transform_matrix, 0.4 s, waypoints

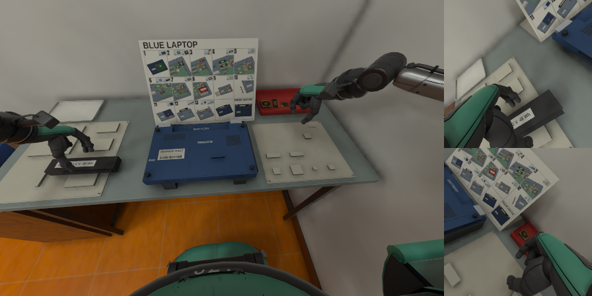R 505 -307 104, 1 1 -100, 94 33 1, 21, tips 14 22 124, 15 72 125, 7 44 74, -10 40 66, -22 39 59. L 434 387 54, -25 -1 -97, -97 1 25, 66, tips 15 -6 124, 23 -88 125, 6 -87 125, -10 -40 66, -21 -39 60. Base. Head -6 46. Camera 137 -8 453, 59 -7 -80, -10 -100 1
right matrix: -0.331 0.943 0.010 0.505 0.944 0.331 0.006 -0.307 0.002 0.011 -1.000 0.104; gripper: 0.021; thumb: 0.014 0.022 0.124; index: 0.015 0.072 0.125; middle: 0.007 0.044 0.074; ring: -0.010 0.040 0.066; little: -0.022 0.039 0.059
left matrix: -0.009 -0.969 -0.245 0.434 -1.000 0.011 -0.008 0.387 0.010 0.245 -0.969 0.054; gripper: 0.066; thumb: 0.015 -0.006 0.124; index: 0.023 -0.088 0.125; middle: 0.006 -0.087 0.125; ring: -0.010 -0.040 0.066; little: -0.021 -0.039 0.060
base: 0.000 0.000 0.000
head: -0.100 0.798

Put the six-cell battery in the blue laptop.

right matrix: -0.331 0.944 0.009 0.506 0.944 0.331 0.005 -0.307 0.002 0.011 -1.000 0.104; thumb: 0.015 0.022 0.124; index: 0.015 0.072 0.126; middle: 0.006 0.044 0.075; ring: -0.010 0.040 0.065; little: -0.021 0.039 0.059
left matrix: -0.012 -0.966 -0.260 0.435 -1.000 0.012 0.001 0.407 0.002 0.260 -0.966 0.045; index: 0.023 -0.087 0.125
